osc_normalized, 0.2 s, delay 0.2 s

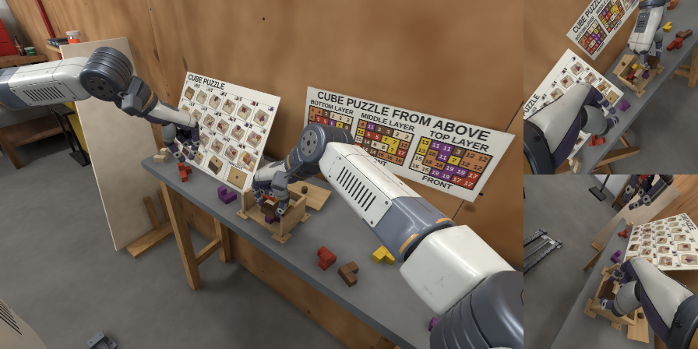R 549 52 102, 1 1 -100, 0 100 1, 22, tips 15 21 124, 15 72 125, 6 44 65, -10 42 58, -22 41 53. L 480 249 193, 0 0 -100, -94 34 0, 0, tips 15 -36 124, 16 -57 125, 6 -44 75, -10 -40 67, -21 -39 60. Camera 198 -224 516, 62 53 -59, 65 -76 0

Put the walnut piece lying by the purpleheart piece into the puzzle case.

[-0.003, -0.002, -0.005, 0.015, -0.052, 0.026, 0.86, 0.000, 0.000, 0.000, 0.000, 0.000, 0.000, 0.000, 0.000, 0.000, 0.000, 0.000, 0.000, 0.000, 0.000, 0.000, 0.000, 0.001, 0.000, 0.000, 0.000, 0.000, 0.99, 0.000, 0.000, 0.000, 0.000, 0.000, 0.000, 0.000, 0.000, 0.000, 0.000, 0.000, 0.000, 0.000, 0.000, 0.000]
